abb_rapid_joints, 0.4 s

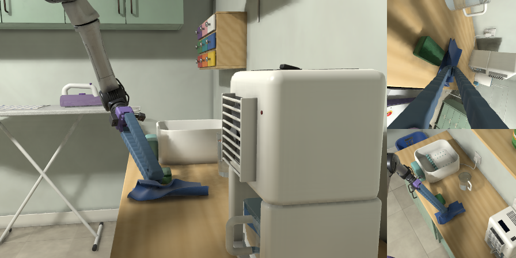R joints 34 71 84 -48 73 -112, 358 -572 50, -78 -34 -53, -48 -22 85, 0. Torso joints 205. Camera -682 -554 357, 98 -13 -16, -14 -99 -1
MoveAbsJ [33.9,71.3,83.7,-48.2,72.9,-112.4], vmax, fine, tool0;
g_MoveTo 0.0;
Set_torso [205.0];

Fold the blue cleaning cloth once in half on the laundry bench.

MoveAbsJ [40.5,74.4,69.8,-38.6,83.7,-116.6], vmax, fine, tool0;
